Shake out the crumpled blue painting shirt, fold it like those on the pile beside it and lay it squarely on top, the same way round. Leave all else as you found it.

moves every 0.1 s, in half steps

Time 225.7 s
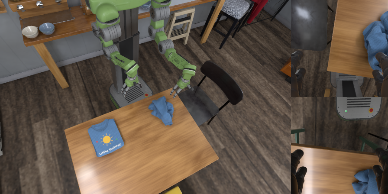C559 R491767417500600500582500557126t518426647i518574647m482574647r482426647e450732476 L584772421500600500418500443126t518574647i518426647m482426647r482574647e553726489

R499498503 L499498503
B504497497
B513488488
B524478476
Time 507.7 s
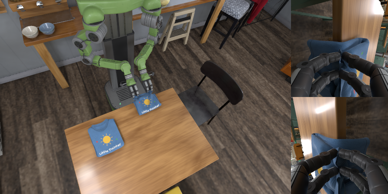C559 R498798421535559427474581553000t519490645i518506643m482508644r482492644e401759485 L527798435535559427526419446000t518510645i518495642m482494644r482504643e534759552

R500474500 L502474499
R500462500501500502500 L501464497
R500458500 L501456497503500501500
R500454500503502501500e509504499 L500452500
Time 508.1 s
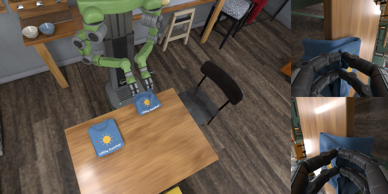C559 R498790421534560428474580554000t519490645i518506643m482508644r482492644e402758485 L527790435534560428526420446000t518510645i518495642m482494644r482504643e533758552

R502450499503502501500e512508500 L500450500503500501500
R501448497503500501500e513502499 L501448497503500501500e493506488
R501450497504500502500 L502450496503500501500e489506486
R502450496 L501452495503500501500e487506482
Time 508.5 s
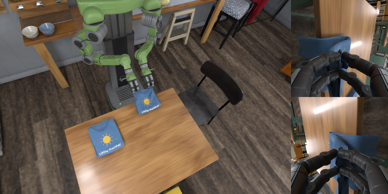C559 R498779421534562429473578556000t519490645i518506643m482508644r482492644e404758485 L527779434534562429526421444000t518510645i518495642m482494644r482504643e532759549

R505448492501500502500 L504450491503500501500
R505450488503500501500 L507450489503500501500
R507450484504500502500e537506496 L507448484504500502500
R509450480 L509448480
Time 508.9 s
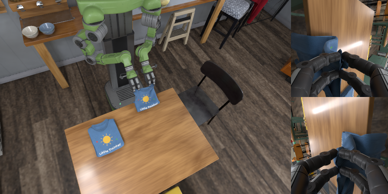C559 R499768418533564431472577558000t519490645i518506643m482508644r482492644e410758485 L528768432533564430527423442000t518510645i518495642m482494644r482504643e528759544

R513446478503500501500 L510446478503498501500
R512448477 L510448478503498501500
R509448476501500502500 L512448477503500501500
R510448478 L510448478
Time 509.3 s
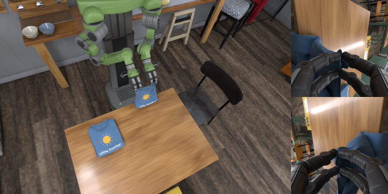C559 R502757413532565432471576559000t519490645i518506643m482508644r482492644e420757482 L531757426533565432528424441000t518510645i518495642m482494644r482504643e524759533

R510446478 L510448478
R511446479502502499500 L511446479
R511446479 L509446480
R510444478500500500500 L508444479
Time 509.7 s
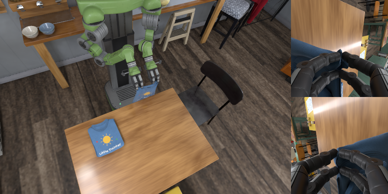C559 R504746408532566432472575560000t519490645i518506643m482508644r482492644e430754478 L533746422533566432528424441000t518510645i518495642m482494644r482504643e521756523

R510444478 L510444478
R510444478 L510442478
R508446479 L511444479
R509448480 L511448479
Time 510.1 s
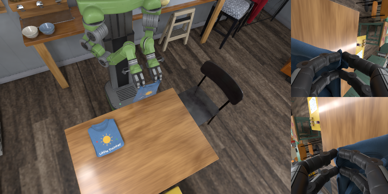C559 R506734403532566432472575560000t519490645i518506643m482508644r482492644e439749473 L536734417533566432528425441000t518510645i518495642m482494644r482504643e520751512

R508452482 L509452480
R507456484 L507458484
R506464487 L505466488
R503478493 L503480493
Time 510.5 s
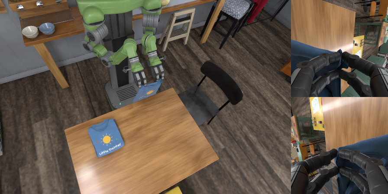C559 R508726399532566432472575560000t519490645i518506643m482508644r482492644e446744469 L537726413533566432528425441000t518510645i518495642m482494644r482504643e520746504

R500492500 L500492500
L499498503500500500500
hold
L499498503
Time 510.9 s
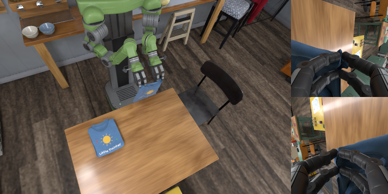C559 R508726399532566432472575560000t519490645i518506643m482508644r482492644e446743468 L537726413532566432528425440000t518510645i518495642m482494644r482504643e520745503

hold
hold
hold
L498498504
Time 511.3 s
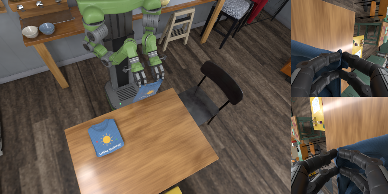C559 R508726399532566432472575560000t519490645i518506643m482508644r482492644e446744468 L537726413532566432528425440000t518510645i518495642m482494644r482504643e520745503

hold
R499498503
hold
R499498503
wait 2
R500506500504500502500 L500506500504500502500
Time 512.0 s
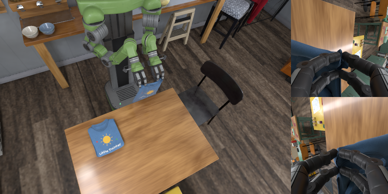C559 R508726399532566432472575560000t519490645i518506643m482508644r482492644e446743468 L537726413532566432528425440000t518510645i518495642m482494644r482504643e520745503

R501514497508500505500e510502489 L501514497508500505500
R501522495510500506500e515504486 L503520493510500506500
R502526492513500506500 L504526491512500505500
R503528489515500505500 L504528491515500505500
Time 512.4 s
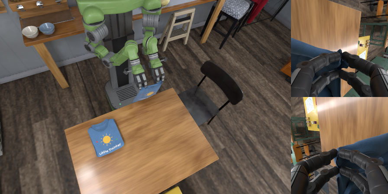C559 R509730398529572437469569565000t519490645i518506643m482508644r482492644e449743466 L538730412530572437531430435000t518510645i518494643m482494644r482504643e520743501

R504528491516500507500 L504530491516500507500e503496477
R506530490516500507500e505492492 L504530491517500509500e504498472
R505532488516500507500 L505532488517500509500
R505532485517500509500e521498476 L506530487516500507500
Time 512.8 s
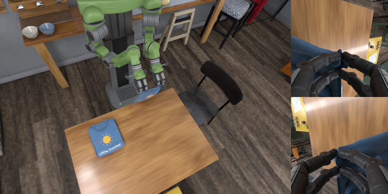C559 R510738395525580446466559573000t519490645i518506643m482508644r482492644e450740463 L539737409526581447535441427000t518510645i518494643m482494644r482504643e521742496

R506530487517500509500 L506530487516500507500
R507530484516500507500 L508530486517500509500
R507530484517500506500 L507530484517500509500
R507532484518500508500 L508532482517500509500
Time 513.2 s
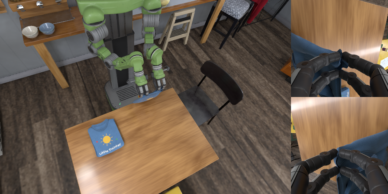C559 R512745392520588457462547580000t519491645i518507643m482508644r482492644e454739458 L540745406521588458538453420000t518510645i518494643m482494644r482504643e523738492

R508532482518500508500 L508534482517500509500
R508534479518500508500 L509534480517500509500
R510534478517500509500 L510532478518500508500
R508530479517500509500 L510530478518500508500
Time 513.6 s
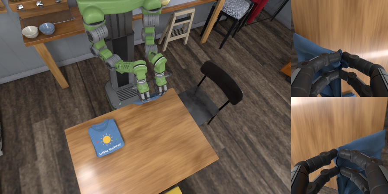C559 R513753388514594470460533585000t519491645i518507643m482508644r482493644e458735452 L542753401515594470540467415000t518510645i518494643m482494644r482504643e525734485

R507528480516500507500i500471482 L509530480517500509500
R509526483515500505500 L507526484514500508500
R506520487512500505500 L506520487510500506500
R503510493 L503510493
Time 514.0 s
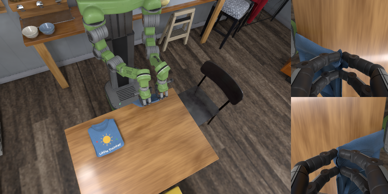C559 R515759383509598481458521589000t519491645i518507643m482508644r482493644e462731446 L544759397509598482542479412000t518510645i518494643m482494644r482504643e527731478

R500502500 L500502500
hold
R498496504500500500500 L499496503500500500500
hold
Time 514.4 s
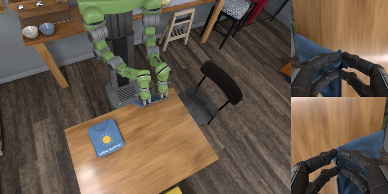C559 R515759383509598482458520589000t519491645i518507643m482508644r482493644e462731446 L544759397509598482542480412000t518510645i518494643m482494644r482504643e528731477

hold
hold
hold
R499498503
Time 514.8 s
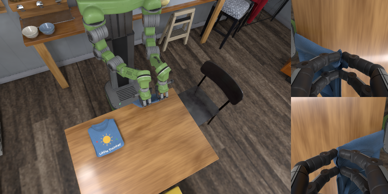C559 R515759383509598482458520589000t519491645i518507643m482508644r482493644e462731446 L544759397509598482542480412000t518510645i518494643m482494644r482504643e528731477

hold
hold
R502506496 L501506497
R504514491501500502500 L504514491501500502500
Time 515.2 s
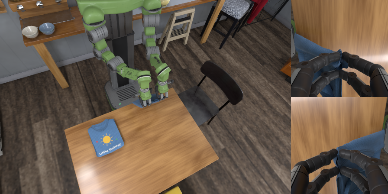C559 R516760383508598482458520589000t519491645i518507643m482508644r482493644e462731445 L545760396509598482542480411000t518510645i518494643m482494644r482504643e528731477

R505520485503500501500 L508520486503500501500
R508520482503500501500 L509522483503500501500
R508522482503500501500 L508522482503500501500
R509524483503500501500 L508522482503500501500
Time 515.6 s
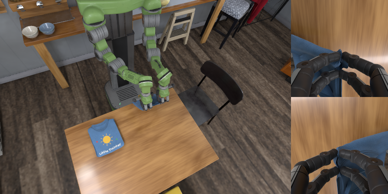C559 R518765378507599485458517589000t519491645i518507643m482508644r482493644e464732442 L547765392508599485542483411000t518510645i518494643m482494644r482504643e529732473

R508524482503500501500 L509522480503500501500
R509522480503500501500 L509522480501500502500
R509520480503500501500 L509522480501500502500
R509522480501500502500 L509522480503500501500
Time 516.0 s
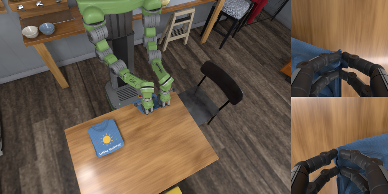C559 R520771374506599488458514590000t519491645i518507643m482508644r482493644e467732438 L549771388507599487543486411000t519510645i518494643m482494644r482504643e530732469

R508520479501500502500 L511520479503500501500
R510520478503500501500 L511520479501500502500
R510520478503500501500 L509520480501500502500
R509518480503500501500 L509518480501500502500
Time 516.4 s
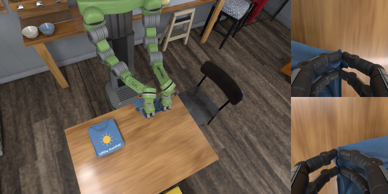C559 R522776369505599490458511590000t519491645i518507643m482508644r482493644e470731433 L551775383505599490543488410000t519510645i518494643m482494644r482504643e532731464

R507514484 L508514482503500501500
R506510487500500500500 L505510485
R503506493 L503506493
hold
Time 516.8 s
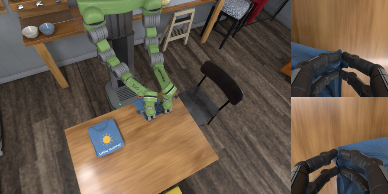C559 R523778366504599491457510590000t519491645i518507643m482508644r482493644e472730430 L553778380505599491543490410000t519510645i518494643m482494644r482504643e533730460

hold
hold
hold
hold
hold
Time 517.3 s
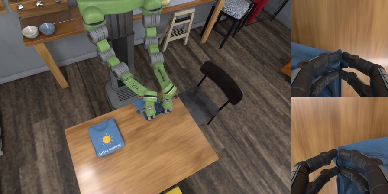C559 R523778366504599491457510590000t519491645i518507643m482508644r482493644e471730431 L553778380505599491543489410000t519510645i518494643m482494644r482504643e533730460

B502500500
B509500500
B520500500
L501502497 B531500499
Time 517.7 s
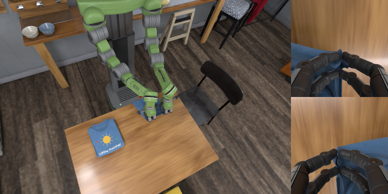C559 R525777364505599490458511590000t519491645i518507643m482508644r482493644e473730427 L554777377505599490543489410000t519510645i518494643m482494644r482504643e535730457

L503504493501500502500 B539500499
B543500499
B545500500
B543500500
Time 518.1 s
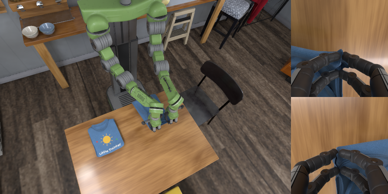C559 R533778346504599491458510590000t519491645i518507643m482508644r482493644e481730411 L562778359504599491543490410000t519510645i518494643m482494644r482504643e543730440

B538500499
B530500499
B520500500
B509500500
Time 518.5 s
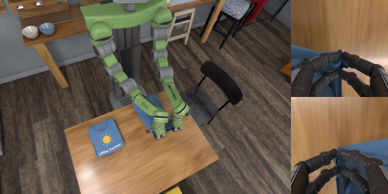C559 R538778334504599491458510590000t519491645i518507643m482508644r482493644e486730399 L567778347504599491542490410000t519510645i518494643m482494644r482504643e548730428

hold
hold
hold
hold
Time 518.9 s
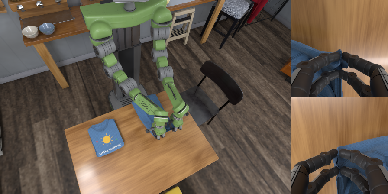C559 R538777335504599490458511590000t519491645i518507643m482508644r482493644e486730398 L567777348505599490542489410000t519510645i518494643m482494644r482504643e549730428

hold
L500502500
hold
hold
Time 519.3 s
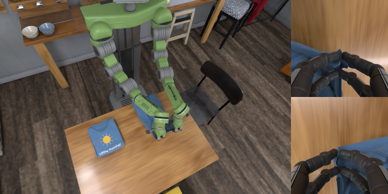C559 R538778334504599491458510590000t519491645i518507643m482508644r482493644e486730398 L567778347504599491542490410000t519510645i518494643m482494644r482504643e549730428

hold
hold
hold
hold
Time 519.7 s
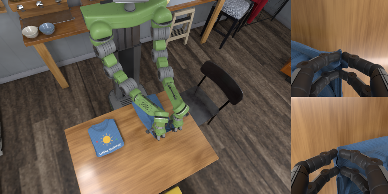C559 R538778334504599491458510590000t519491645i518507643m482508644r482493644e486730398 L567778347504599491542490410000t519510645i518494643m482494644r482504643e549730428

hold
R502498496 L502498496
R506498487497500499500 L507498489497500499500
R508500482 L510500482
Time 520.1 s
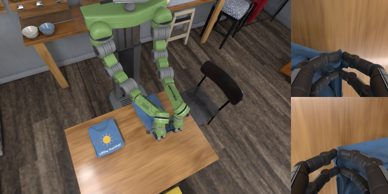C559 R539778332504599490458511590000t519491645i518507643m482508644r482493644e487729397 L568778346505599490542489410000t519510645i518494643m482494644r482504643e549729427

R511500479497500499500 L511502479497500499500
R512500477496500498500 L512500477
R513500476 L512498477496500498500
R512500477496498498500 L512498477
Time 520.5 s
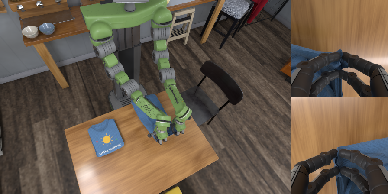C559 R542779327505599488458513590000t519491645i518507643m482508644r482493644e489727394 L571778341505599489542487410000t519510645i518494643m482494644r482504643e551727423

R511498479 L511500479496500498500
R509498480 L510500482
R508498486497500499500 L508498486
R503498493 L503498493497498499500
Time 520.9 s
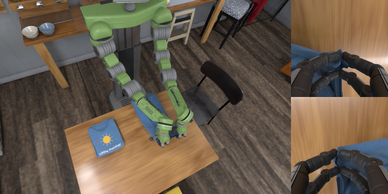C559 R544779322506599487457514589000t519491645i518507643m482508644r482493644e492724390 L573779336506599487542486410000t519510645i518494643m482494644r482504643e552724419

R500498500
R499496503499500498500
hold
hold
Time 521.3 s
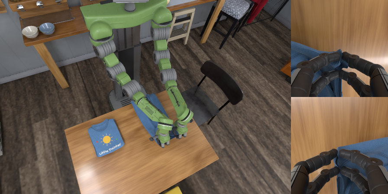C559 R544779322506599487457515589000t519491645i518507643m482508644r482493644e492724390 L573779336506599486543485411000t519510645i518494643m482494644r482504643e552725420

hold
hold
hold
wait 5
R496494509 L496492509
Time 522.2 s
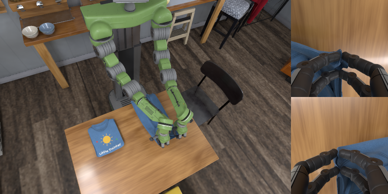C559 R544779322506599487457515589000t519491645i518507643m482508644r482493644e492724390 L573779336506599486543485411000t519510645i518494643m482494644r482504643e552725420

R491488517 L491486517
R488482523497500499500 L488482523497500499500
R488478526496500498500 L488480526
R485478530 L487478529497500499500
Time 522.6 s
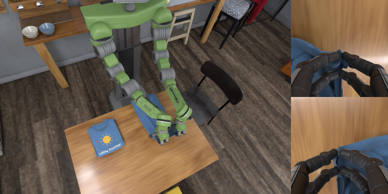C559 R543775326508599485457517589000t519491645i518507643m482508644r482493644e489727394 L571776340507599485543483411000t519510645i518494643m482494644r482504643e550727424

R485478530497500499500 L485478530496500498500
R485478530497500499500 L486478532
R485478530497500499500 L488478530497500499500
R486478532496500498500 L486476532496500498500
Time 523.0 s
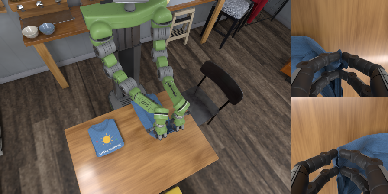C559 R540771332509598482458520588000t519491645i518507643m482508644r482493644e486730400 L569771346508598482543480412000t519510645i518494643m482494644r482504643e548731430

R485476534495500499500 L484476533495500496500
R482474536493500497500 L482474536493500497500
R482474536493500497500 L482474536493500497500
R484474535493500497500 L484474535493500497500
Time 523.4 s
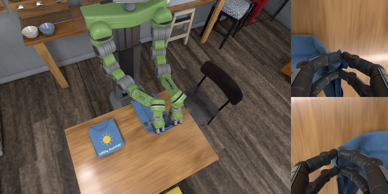C559 R536766339511597477458526587000t519491645i518507643m482508644r482493644e481734407 L565766353511597477542474413000t519510645i518494643m482494644r482504643e545734438

R485476534493500497500 L485476534493500497500
R485480530493500497500 L486480532493500497500
R489484525495500499500 L488484526496500498500
R493490516497500499500 L492490514499500498500
